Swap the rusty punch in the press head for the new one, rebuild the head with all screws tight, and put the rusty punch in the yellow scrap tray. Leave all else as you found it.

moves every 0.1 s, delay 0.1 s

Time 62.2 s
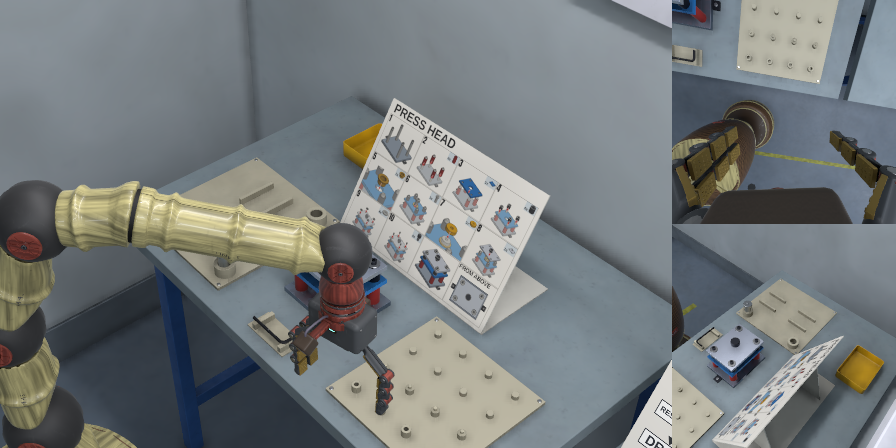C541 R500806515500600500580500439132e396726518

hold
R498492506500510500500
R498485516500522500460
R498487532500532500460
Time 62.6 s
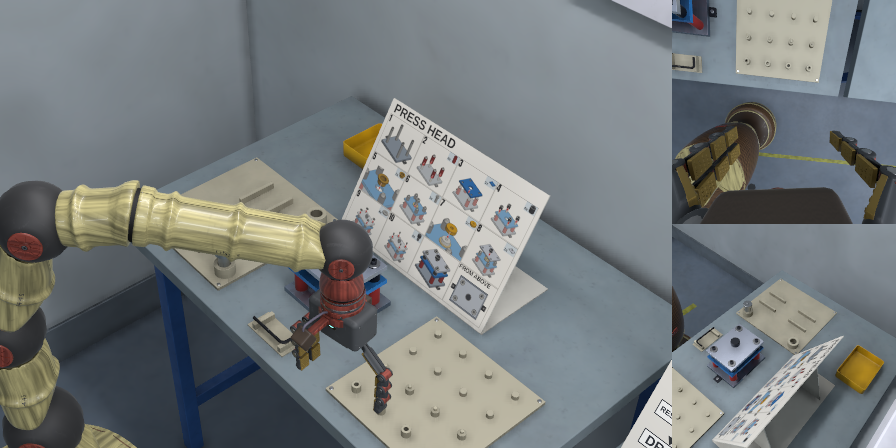C541 R500804516500600500573500431132e396726518

R499493546500539500460
R499496552500542500500
R498497553501542500460
R498498552501543500460
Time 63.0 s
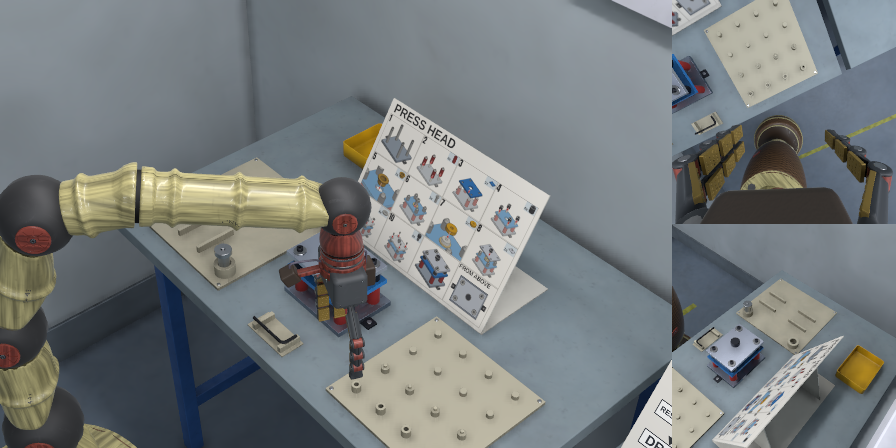C541 R499801536500600499522499402117e396726521

R498498552501543500460
R498499553501543500460
R498500553501543499460
R499501553501543499460
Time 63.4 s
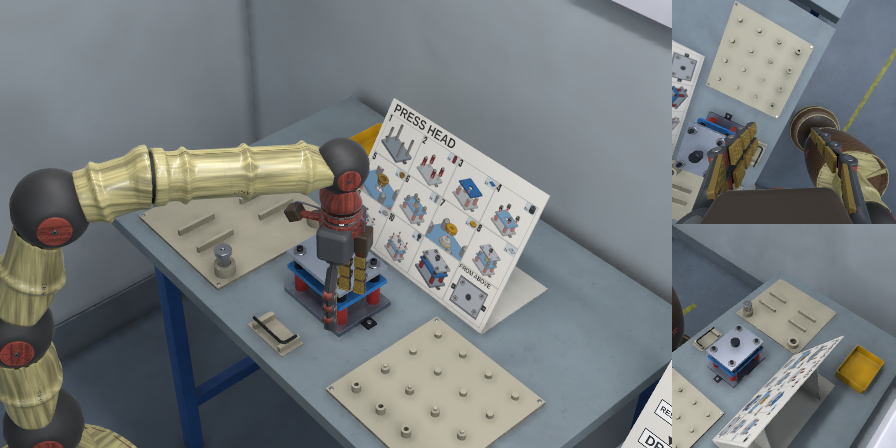C541 R499801559500600499458499409081e399726526

R498502553501543500460
R498505553501543500460
R498509552501543499467
R499515550501543499500
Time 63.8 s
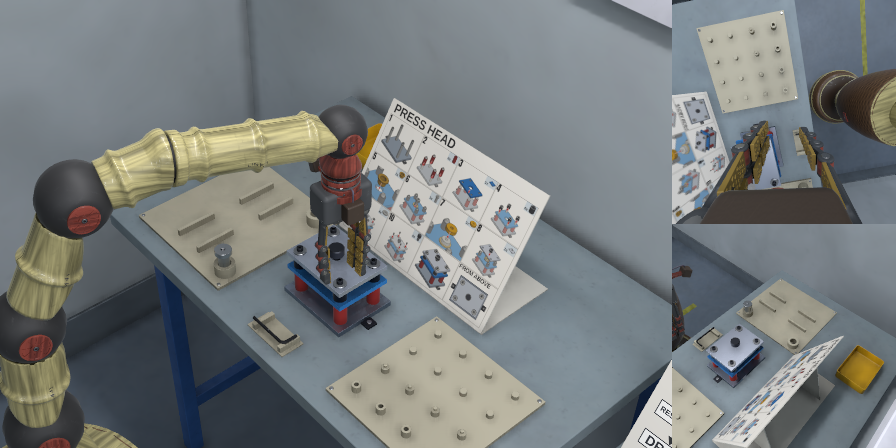C541 R498803582500600499411499454044e405728533

R499521547501543499500
R499530541501543500500
R499536533501543499500
R499538521501538499500
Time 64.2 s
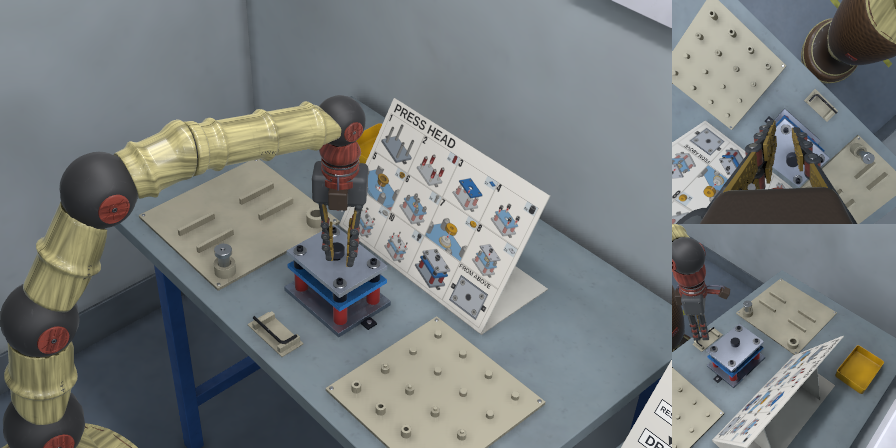C541 R497814602499600499401500516025e412732542

R498535511502532499500
R499526503502524499500
R499517500501516499500
R500508499500508500500
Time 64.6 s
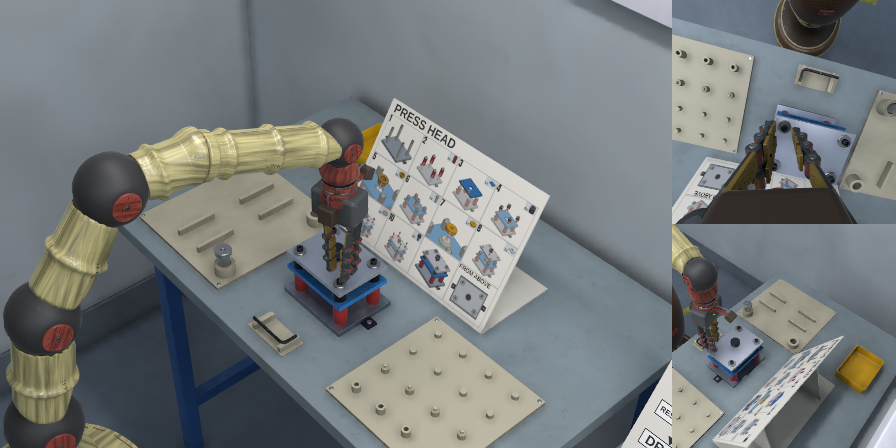C541 R497828607500600500417500556025e415735546

hold
hold
hold
hold
